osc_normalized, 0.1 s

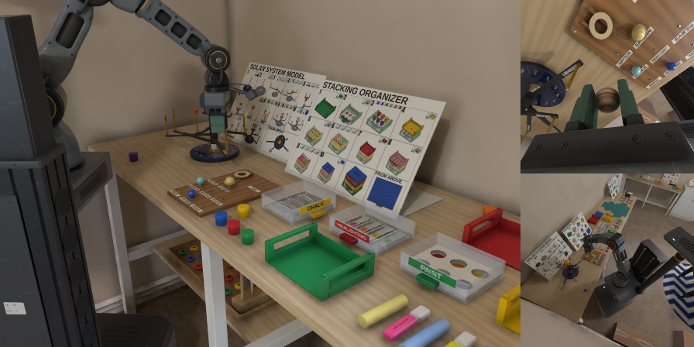R 215 -416 927, 0 0 -100, -100 4 0, 30. Base. Camera -1048 -607 1285, 93 6 -37, 5 -100 -2

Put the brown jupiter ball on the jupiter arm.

[0.092, -0.027, 0.073, 0.000, 0.000, 0.000, 0.44, 0.000, 0.000, 0.000]
